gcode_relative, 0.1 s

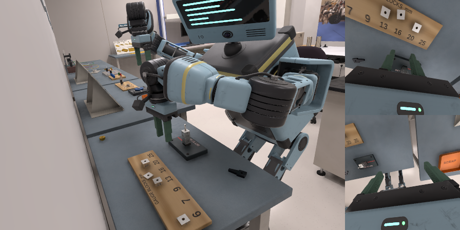R 438 -227 299, 0 -1 -100, 0 -100 1, 110. L 523 108 117, 0 -1 -100, 14 -99 1, 40. Base. Camera 760 687 439, -40 -84 -38, -88 46 -10

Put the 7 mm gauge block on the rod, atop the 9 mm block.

T2 G91 G1 X10.4 Y5.0 Z-5.7 A0.0 B0.0 C1.1 S40.1
